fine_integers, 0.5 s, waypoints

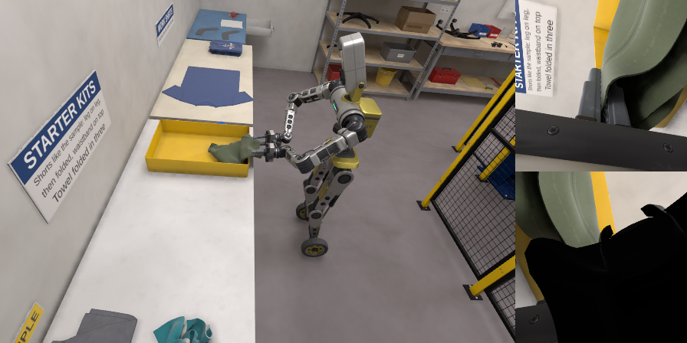R 524 -52 925, 98 18 -7, 7 0 100, 42. L 534 69 928, 100 4 -7, -7 0 -100, 4. Base. Camera 645 1373 2010, -8 -72 -68, -99 2 11
52401,-5230,92538,11715,13941,13175,4248,53390,6861,92785,-12718,12342,-11451,359,0,0,0

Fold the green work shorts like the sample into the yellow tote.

50720,-5598,92465,11707,13944,13176,4244,53378,6839,92787,-12713,12335,-11451,483,-18,1,0
